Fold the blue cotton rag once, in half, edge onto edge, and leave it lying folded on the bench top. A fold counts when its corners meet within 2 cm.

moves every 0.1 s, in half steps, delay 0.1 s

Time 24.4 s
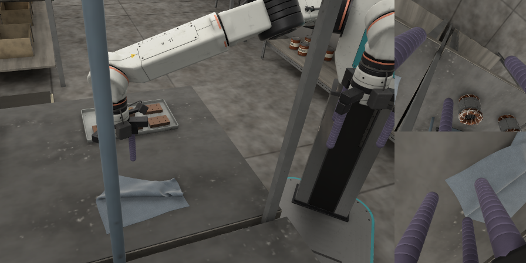C535 R458651426501600500599499511057e548553447 L592607406500600500592500460116e674494433

hold
hold
R504518499
R504538497498502500500
R502552500
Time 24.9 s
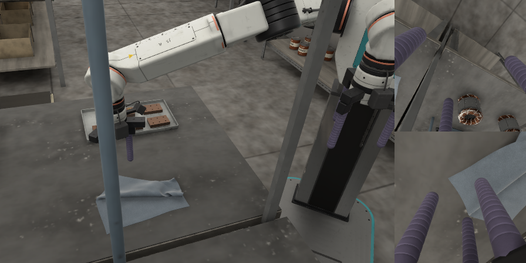C535 R457653426500600500599500511057e547554447 L592607406500600500592500460116e674494433

R502556500
R504550501500500502500
R504538499
R504524499
R502514502
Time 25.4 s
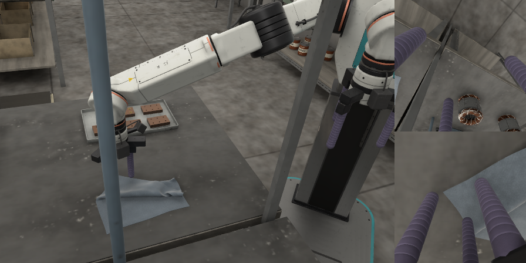C535 R457668425500600500600500510057e545564447 L592607406500600500592500460116e674494433

R502504502
hold
hold
R504502497500500500490
R505502493500500500490
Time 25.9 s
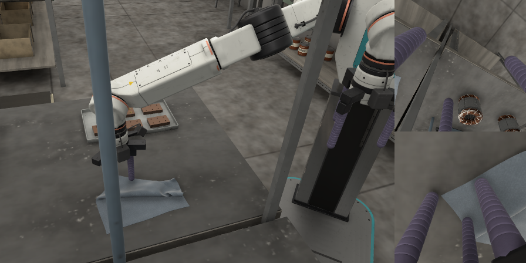C535 R457669425500600500600500510057e545565447 L592607406500600500592500460116e674494433

R504502489500500500490
R504502489500500500490
R505502491500502502490
R507502491500502502490
R507502491500500500490
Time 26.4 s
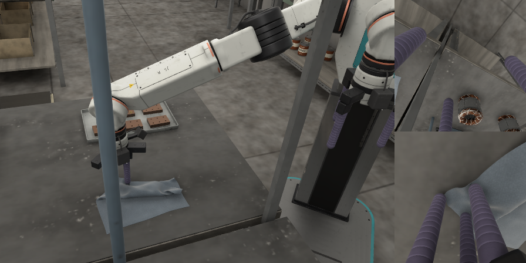C535 R457669422500600500600500509036e545566447 L592607406500600500592500460116e674494433

R506502489500498500490
R505502491500500500490
R505502493500500500490
R504500497500500500491
R504494499500500500492
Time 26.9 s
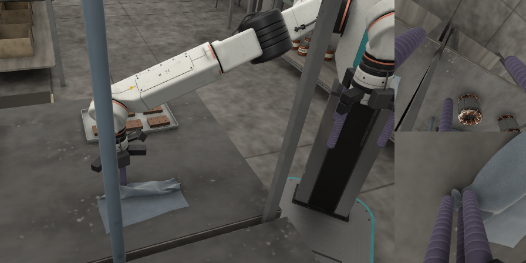C535 R458669419500600500600500510009e545567447 L592607406500600500592500460116e674494433

R504478499494500503500e500476500
R503460493486500504495e508456499
R504452487485500505495e510456500
R507456481483500505495e508466499
R506466473481500505500e508470501
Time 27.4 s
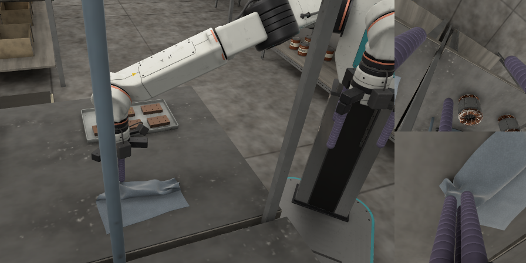C535 R458660416497599488599504509009e548556446 L592607406500600500592500460116e674494433

R505476469481500505500
R505486479488500504500
hold
R502496502498500500490
hold
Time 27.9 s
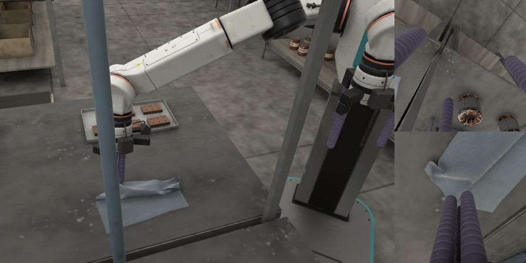C535 R459657412494598479599508509008e549551446 L592607406500600500592500460116e674494433

hold
hold
hold
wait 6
R497502517510500498514
R489510534517502495536
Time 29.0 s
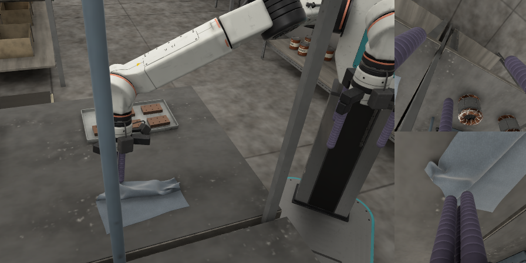C535 R459657412495598480599507509008e549551446 L592607406500600500592500460116e674494433

R486526537519502495500
R489540532519500495540
R496542523517500495529
R500534512514500498500
R503520506508500499500
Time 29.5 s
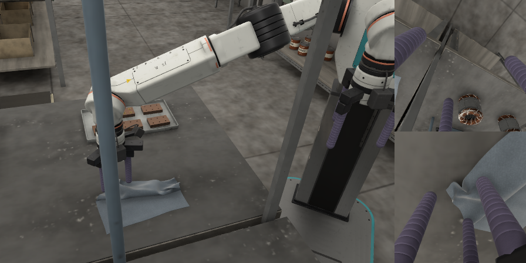C535 R455668420500600499600500509062e543566448 L592607406500600500592500460116e674494433

R504510501
R502502502
hold
hold
R502502498500500500490
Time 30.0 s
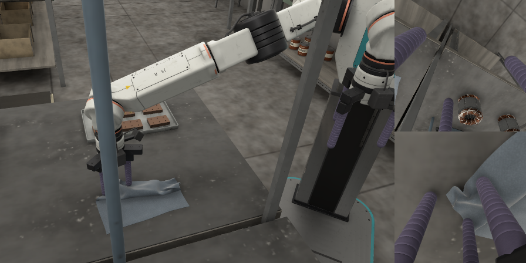C535 R455669420500600500600500509062e543568449 L592607406500600500592500460116e674494433

R499502492500500500490
R498502490500500500490
R496502490502500502490
R496502488500500502490
R498502490500500500490
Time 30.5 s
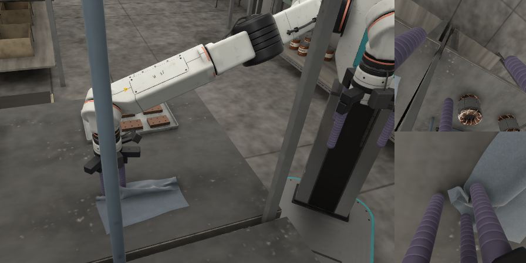C535 R454669417500600500600500509042e541571450 L592607406500600500592500460116e674494433

R498502490500500500490
R496502490500500500490
R499502492500500500490
R499502496500500500490
R501500496500500500490
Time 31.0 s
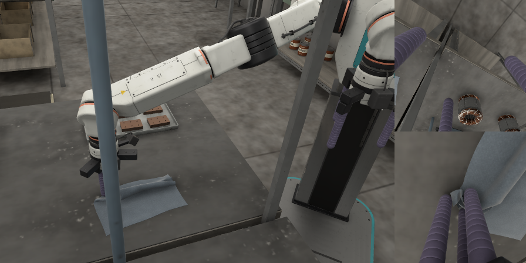C535 R453669415500600500600500509016e539573452 L592607406500600500592500460116e674494433

R502494500498502500494
R504474497490500504494
R509452491481500507494
R515446477473500508500
R519458469473500506500e519438495
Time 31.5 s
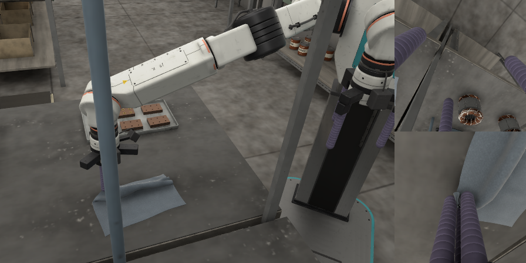C535 R453663412497599490600504508009e542566449 L592607406500600500592500460116e674494433

R513476478483500505500e506464501
Re500498500
hold
hold
hold
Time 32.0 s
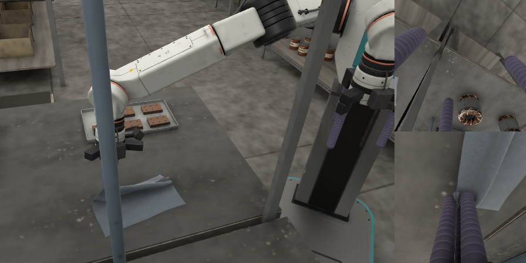C535 R455659408494598479599507508009e545556448 L592607406500600500592500460116e674494433

hold
R505494503
hold
R502496502
hold
hold
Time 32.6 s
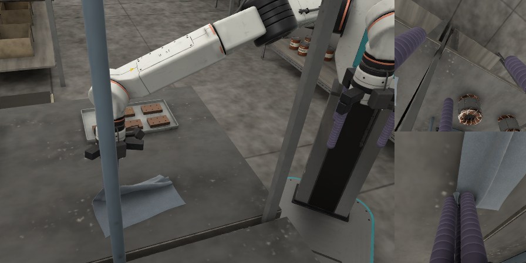C535 R455659408494598479599508508009e546556448 L592607406500600500592500460116e674494433

hold
hold
R505498479492500499500
R505502459483500497500
R504514459479500495500
R503522469479500495517
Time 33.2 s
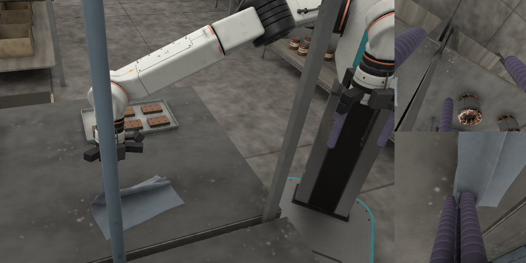C535 R455659404495596474599507507008e544557448 L592607406500600500592500460116e674494433

R503512483485500496500
R503496493494500499523
R503484495
R503478495
R502476498
